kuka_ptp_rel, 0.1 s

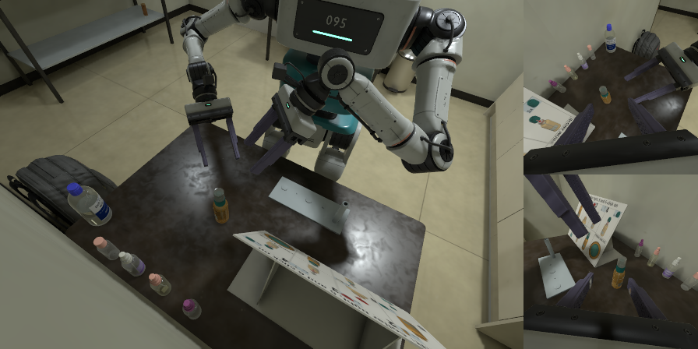R joints -18 58 -4 133 -122 36 -5, 428 -183 154, 63 57 -52, 66 -75 -3, 80. L joints 60 13 -55 112 -126 92 23, 451 -76 245, 32 -47 -82, -83 -56 0, 80. Torso joints 366. Base. Camera 828 73 695, -58 -19 -79, -38 92 6

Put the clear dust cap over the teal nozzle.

R: PTP_REL {A1 -0.30, A2 0.14, A3 0.30, A4 0.71, A5 -1.35, A6 0.29, A7 1.29}
L: PTP_REL {A1 0.07, A2 -0.02, A3 0.06, A4 0.01, A5 0.07, A6 0.07, A7 0.02}
